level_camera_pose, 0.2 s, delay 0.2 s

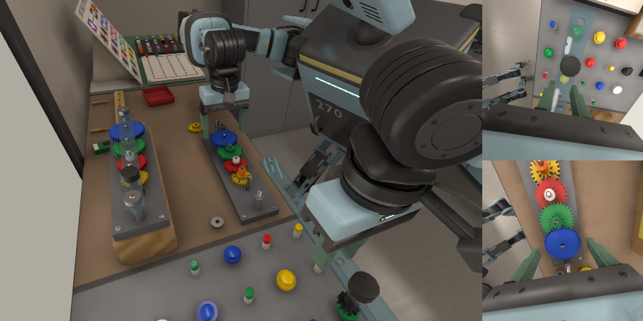R -27 378 545, 0 100 0, -93 0 -38, 89. L 132 287 155, 0 100 -1, -93 0 -38, 29. Base. Camera 458, 3 66 75, 100 -5 0
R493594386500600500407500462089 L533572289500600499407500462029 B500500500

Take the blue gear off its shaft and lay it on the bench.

R493599386 L533572289500600500407500462018
